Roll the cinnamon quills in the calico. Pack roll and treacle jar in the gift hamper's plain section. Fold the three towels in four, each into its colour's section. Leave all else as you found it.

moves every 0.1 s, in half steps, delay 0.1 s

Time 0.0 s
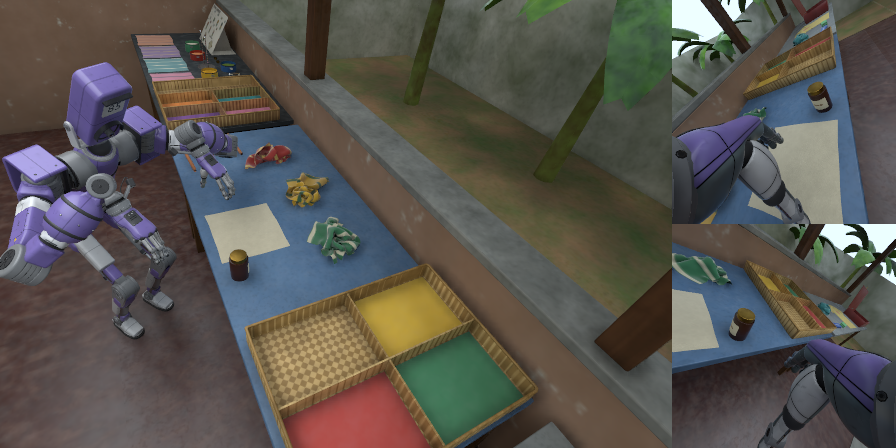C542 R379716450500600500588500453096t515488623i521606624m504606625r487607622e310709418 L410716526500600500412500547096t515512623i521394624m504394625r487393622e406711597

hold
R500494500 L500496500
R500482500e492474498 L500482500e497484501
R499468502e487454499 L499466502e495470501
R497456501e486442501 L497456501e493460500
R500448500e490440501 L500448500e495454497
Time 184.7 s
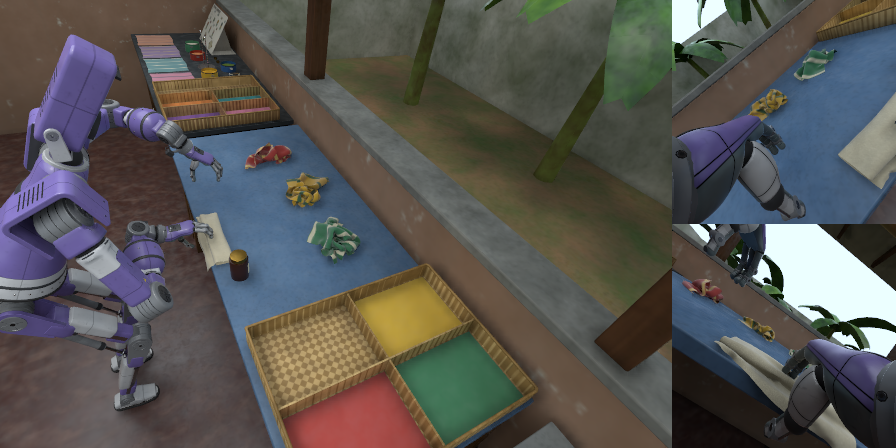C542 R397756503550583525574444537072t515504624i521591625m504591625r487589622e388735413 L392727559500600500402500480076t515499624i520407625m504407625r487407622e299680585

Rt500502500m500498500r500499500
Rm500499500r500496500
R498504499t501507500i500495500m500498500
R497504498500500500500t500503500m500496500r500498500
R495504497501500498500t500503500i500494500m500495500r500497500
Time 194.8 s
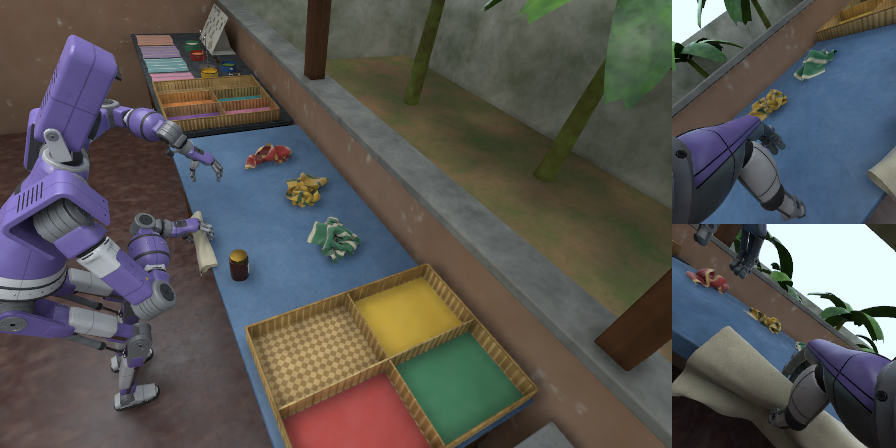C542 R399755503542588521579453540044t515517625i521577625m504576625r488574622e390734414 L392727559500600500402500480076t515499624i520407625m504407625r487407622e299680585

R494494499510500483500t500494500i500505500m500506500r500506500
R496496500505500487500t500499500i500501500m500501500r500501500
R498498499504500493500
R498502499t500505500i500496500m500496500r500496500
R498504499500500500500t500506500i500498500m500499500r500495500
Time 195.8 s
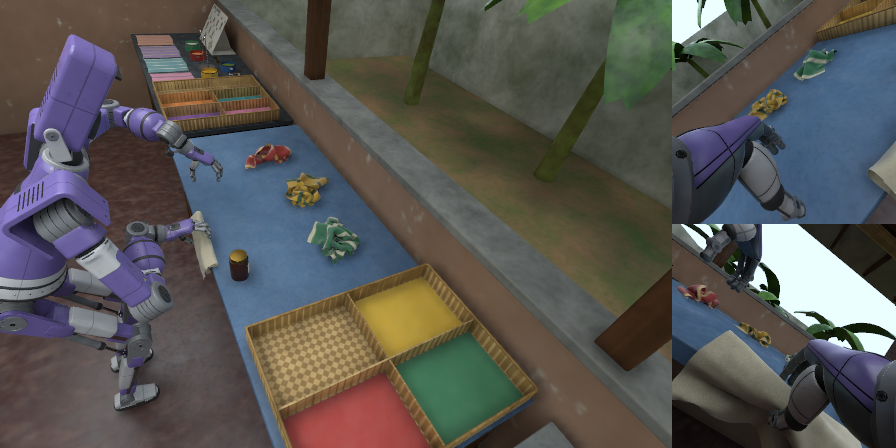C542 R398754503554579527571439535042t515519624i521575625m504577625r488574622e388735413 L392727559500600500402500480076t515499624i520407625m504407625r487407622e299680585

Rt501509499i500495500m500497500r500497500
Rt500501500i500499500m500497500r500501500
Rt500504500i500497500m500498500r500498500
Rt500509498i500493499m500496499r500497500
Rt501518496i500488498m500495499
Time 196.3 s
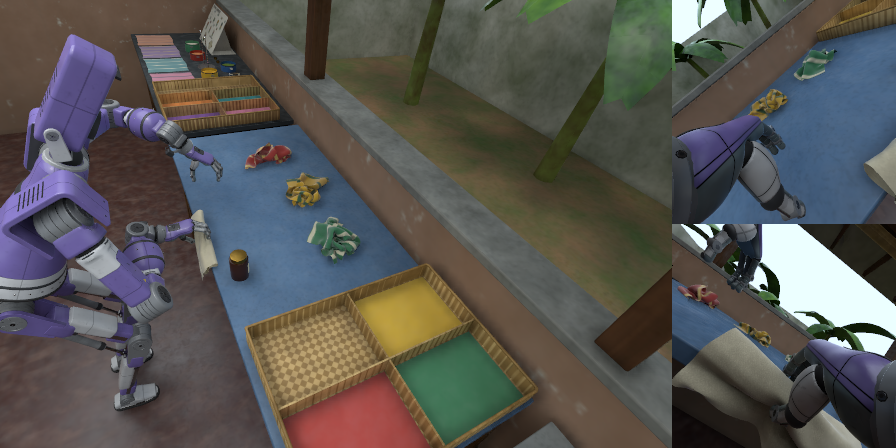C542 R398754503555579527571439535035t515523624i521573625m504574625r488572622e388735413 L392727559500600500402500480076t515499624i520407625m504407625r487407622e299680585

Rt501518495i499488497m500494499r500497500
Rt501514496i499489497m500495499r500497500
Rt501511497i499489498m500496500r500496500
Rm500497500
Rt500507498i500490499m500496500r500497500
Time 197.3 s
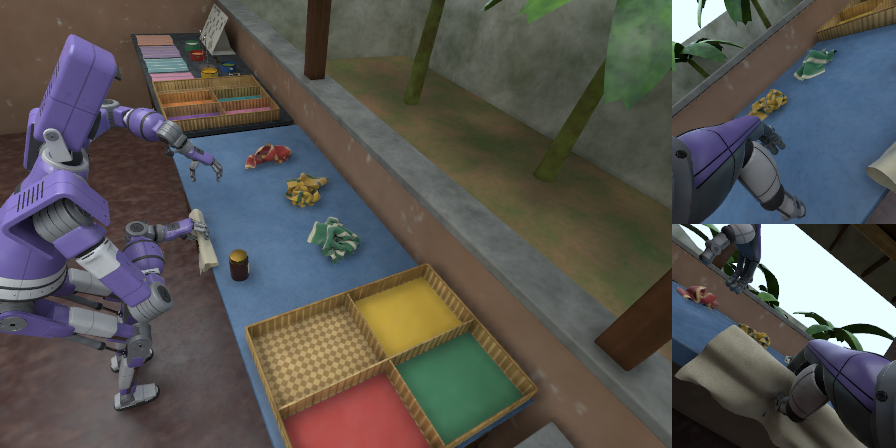C542 R398753503555579528570438535014t516537622i521567625m504567624r487565622e388735413 L392727559500600500402500480076t515499624i520407625m504407625r487407622e299680585

Rr500497500
Rm500495499
Rt501511496r500496500
Rr501495498
Ri499488497r501495498
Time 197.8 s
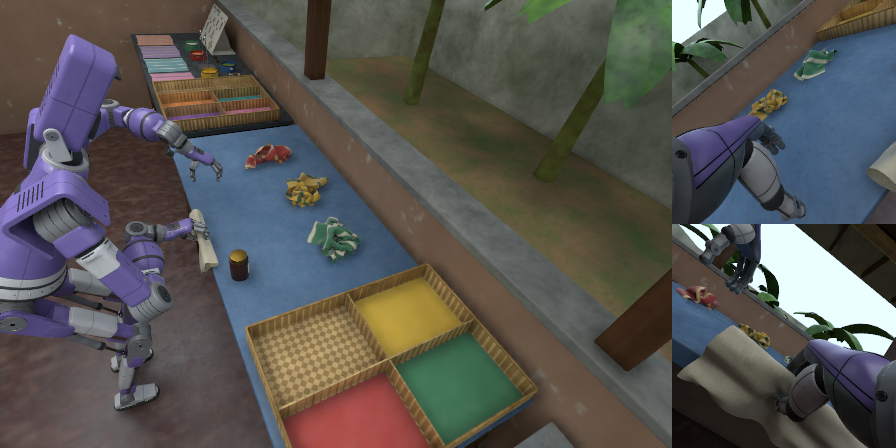C542 R398753503555579528570438535014t516537622i521566625m504566624r487564623e388735413 L392727559500600500402500480076t515499624i520407625m504407625r487407622e299680585

Rr501495498
Rr500496499
Rt500512496
hold
hold
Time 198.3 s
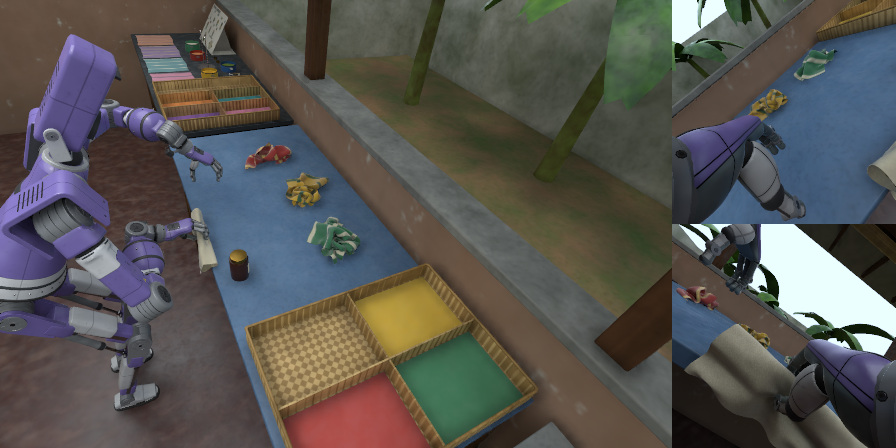C542 R398753503555579528570438535014t517536622i520566625m504565624r487563622e388735413 L392727559500600500402500480076t515499624i520407625m504407625r487407622e299680585

hold
hold
hold
hold
hold
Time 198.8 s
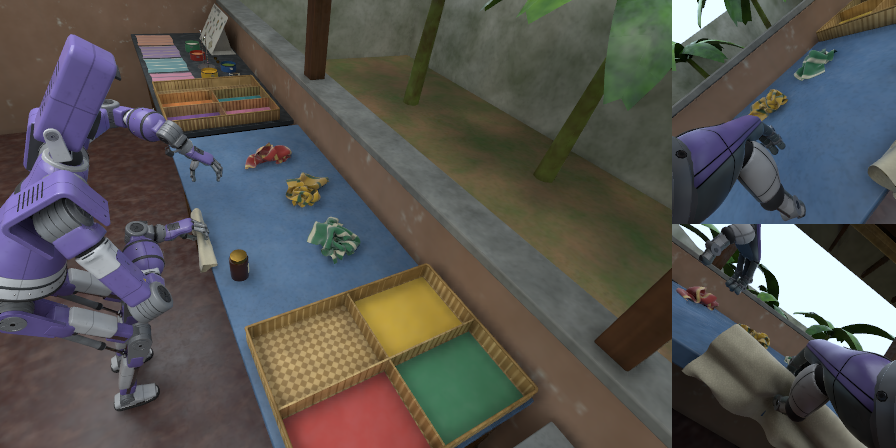C542 R398753503555579528570438535014t517536622i520566625m504565624r487563622e388735413 L392727559500600500402500480076t515499624i520407625m504407625r487407622e299680585

hold
Rr501496499
hold
R503506499
R503504499m500495500
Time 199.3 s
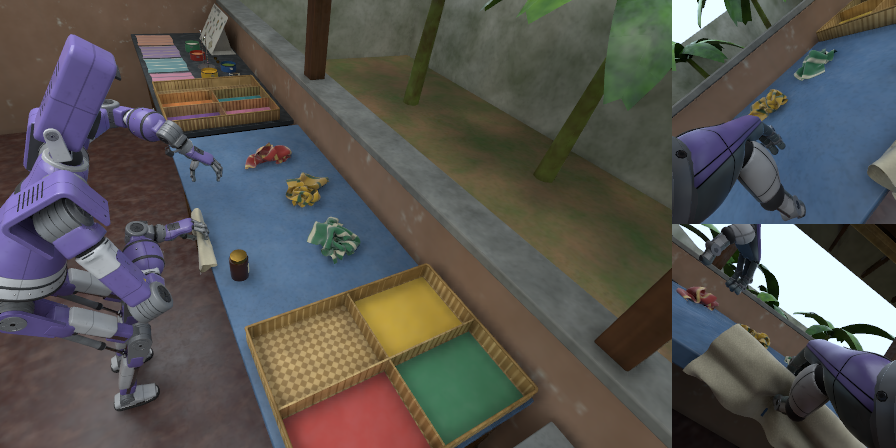C542 R398753503555579528570438535013t517537622i520566625m504565624r488562622e388735413 L392727559500600500402500480076t515499624i520407625m504407625r487407622e299680585

R503500499
R503496502
R505492503t500513496i500487497m500496499e510496506
R505488503t500514495m500496498
R505486503t500515495
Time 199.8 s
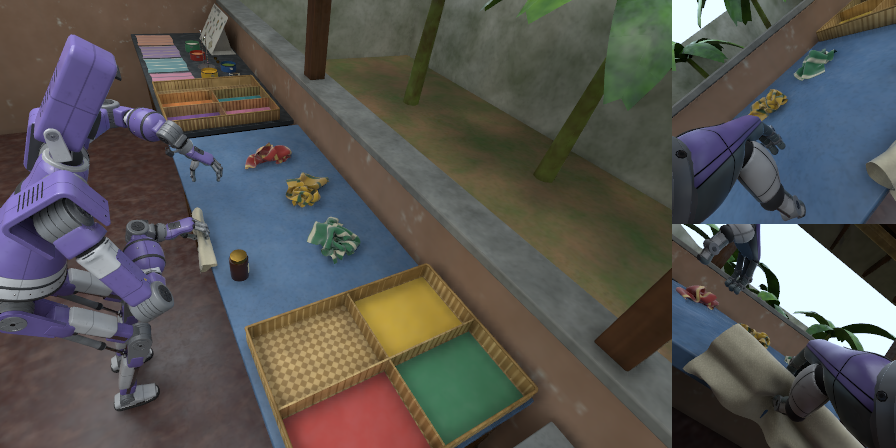C542 R399752503554579527571439536013t517535623i521564625m504563625r488561622e390734414 L392727559500600500402500480076t515499624i520407625m504407625r487407622e299680585

R507486504i500488496m501496498
R509488505499500502500m501496499
R510488506497500505500r500497499
R515486506496500507500t500517494
R518486508495500509500
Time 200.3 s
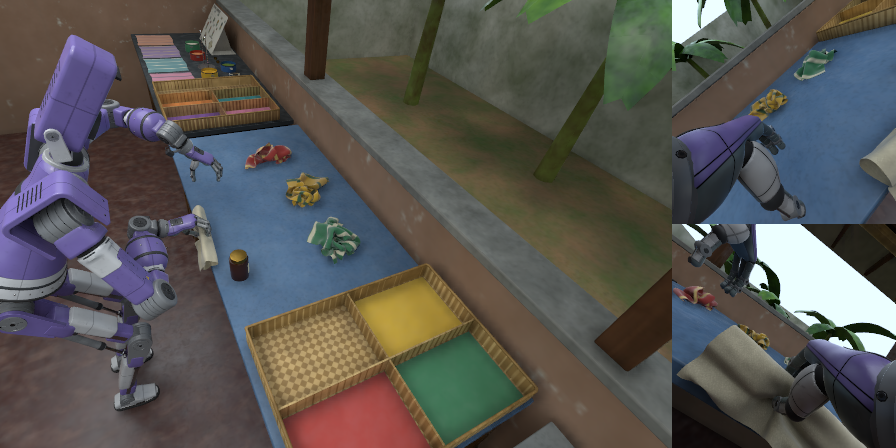C542 R401749504553580527572441536013t517534623i521563625m504563624r488561622e391734415 L392727559500600500402500480076t515499624i520407625m504407625r487407622e299680585

R522488510494500510500
R522488510495500513500
R522488510495500513500
R522488510493500512500e519486516
R522490510492500514500
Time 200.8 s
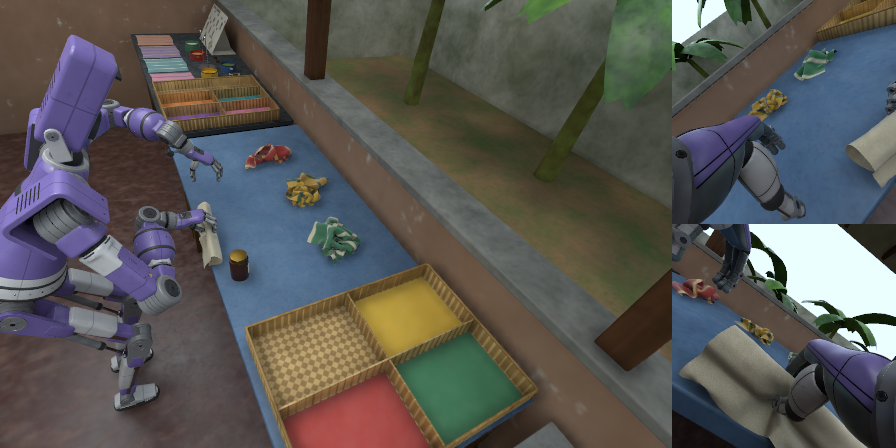C542 R406746507544587522578451539013t517534623i521563625m504563625r487561622e395731418 L392727559500600500402500480076t515499624i520407625m504407625r487407622e299680585

R522488510494500515500
R521488512494500515500
R522488513493500517500
R525488512492500518500
R526488511490500517500
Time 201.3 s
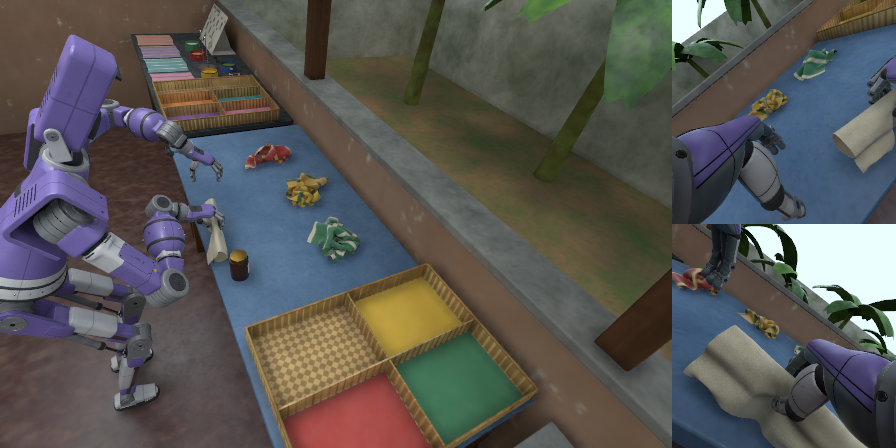C542 R411743510532593516583464542013t517534623i521563625m504563625r487561622e398729422 L392727559500600500402500480076t515499624i520407625m504407625r487407622e299680585

R525488512490500517500
R523490511492500518500
R523490511493500517500e517482522
R522492510492500514500e517482519
R518492508493500512500
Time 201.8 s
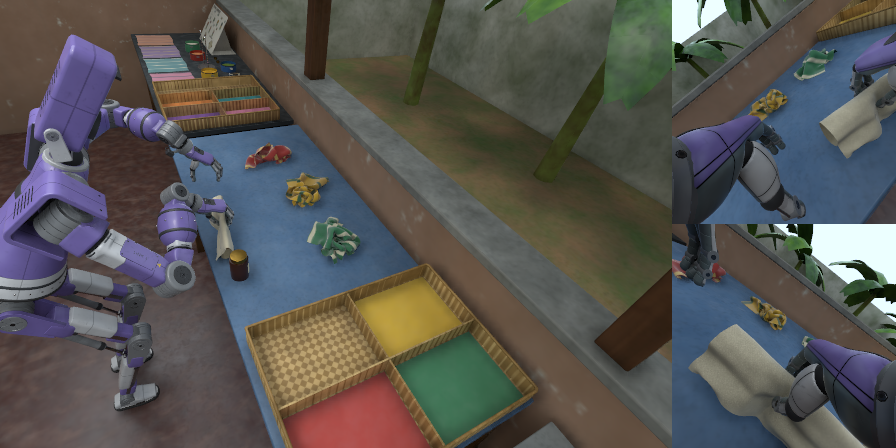C542 R417741512516598508588482544013t517534623i521563625m504563625r487561622e402725428 L392727559500600500402500480076t515499624i520407625m504407625r487407622e299680585

R512494507496500511500
R509496505498500508500
R505498503
R502498501499500502500
hold
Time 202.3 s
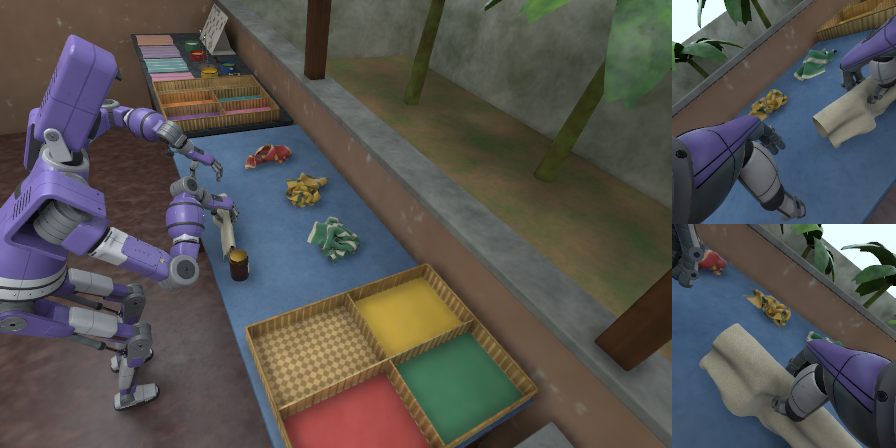C542 R420740514508600504589491544013t517534623i521563625m504563625r487561622e404723431 L392727559500600500402500480076t515499624i520407625m504407625r487407622e299680585

hold
hold
hold
hold
hold
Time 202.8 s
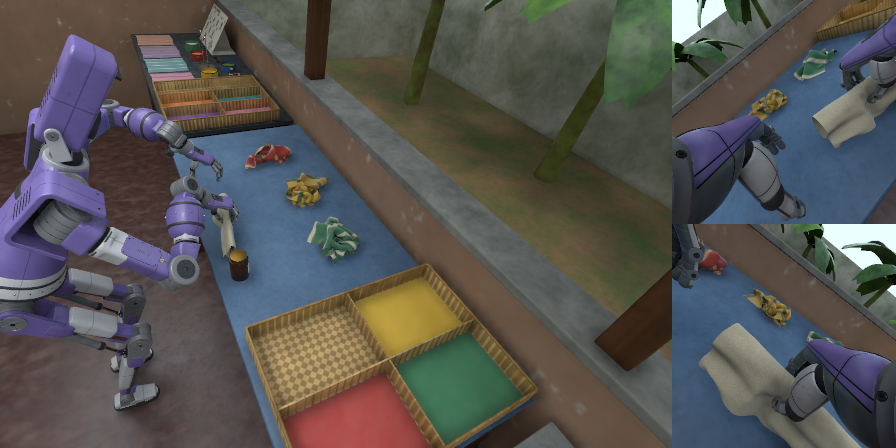C542 R420739514508600504589491545013t517534623i521563625m504563625r487561622e404722431 L392727559500600500402500480076t515499624i520407625m504407625r487407622e299680585

hold
hold
hold
hold
hold
hold
